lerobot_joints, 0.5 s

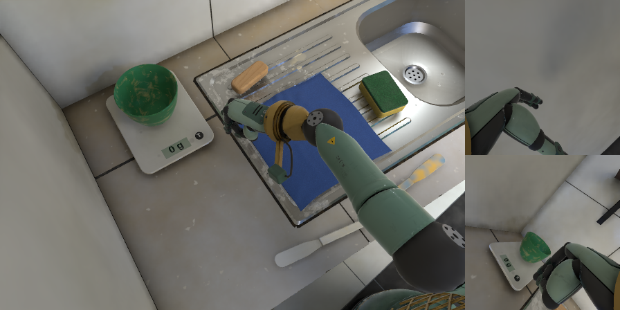R joints 128 25 -82 87 -67 36 108, 283 -640 925, 20 -28 -94, 32 -89 33, 0, tips 18 37 67, 15 40 105, 5 36 62. L joints 137 -11 81 40 105 91 -129, 438 -48 1078, 0 0 -100, -100 0 0, 81, tips 13 10 103, 18 -89 104, 3 -89 105. Torso joints 561. Camera 436 -352 1519, -20 -37 -91, -86 52 -2
{"right_j1.pos": 128.5, "right_j2.pos": 25.1, "right_j3.pos": -81.9, "right_j4.pos": 87.1, "right_j5.pos": -67.0, "right_j6.pos": 36.0, "right_j7.pos": 107.6, "right_grip.pos": 0, "right_thumb_x.pos": 17.8, "right_thumb_y.pos": 37.2, "right_thumb_z.pos": 67.3, "right_index_x.pos": 14.8, "right_index_y.pos": 40.0, "right_index_z.pos": 104.6, "right_middle_x.pos": 5.2, "right_middle_y.pos": 36.3, "right_middle_z.pos": 62.5, "left_j1.pos": 137.3, "left_j2.pos": -11.2, "left_j3.pos": 81.5, "left_j4.pos": 40.4, "left_j5.pos": 104.5, "left_j6.pos": 90.9, "left_j7.pos": -128.9, "left_grip.pos": 100, "left_thumb_x.pos": 12.7, "left_thumb_y.pos": 10.3, "left_thumb_z.pos": 103.3, "left_index_x.pos": 17.8, "left_index_y.pos": -89.0, "left_index_z.pos": 104.3, "left_middle_x.pos": 3.5, "left_middle_y.pos": -89.5, "left_middle_z.pos": 105.3, "t1.pos": 560.5}

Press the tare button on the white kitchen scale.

{"right_j1.pos": 133.0, "right_j2.pos": 17.5, "right_j3.pos": -85.9, "right_j4.pos": 96.9, "right_j5.pos": -70.1, "right_j6.pos": 38.8, "right_j7.pos": 106.8, "right_grip.pos": 0, "right_thumb_x.pos": 17.7, "right_thumb_y.pos": 37.3, "right_thumb_z.pos": 67.1, "right_index_x.pos": 14.8, "right_index_y.pos": 39.3, "right_index_z.pos": 104.8, "right_middle_x.pos": 5.2, "right_middle_y.pos": 36.3, "right_middle_z.pos": 62.4, "left_j1.pos": 137.3, "left_j2.pos": -11.4, "left_j3.pos": 81.4, "left_j4.pos": 40.2, "left_j5.pos": 104.5, "left_j6.pos": 90.9, "left_j7.pos": -129.0, "left_grip.pos": 100, "left_thumb_x.pos": 12.7, "left_thumb_y.pos": 10.3, "left_thumb_z.pos": 103.3, "left_index_x.pos": 17.8, "left_index_y.pos": -89.0, "left_index_z.pos": 104.3, "left_middle_x.pos": 3.5, "left_middle_y.pos": -89.5, "left_middle_z.pos": 105.3, "t1.pos": 560.5}
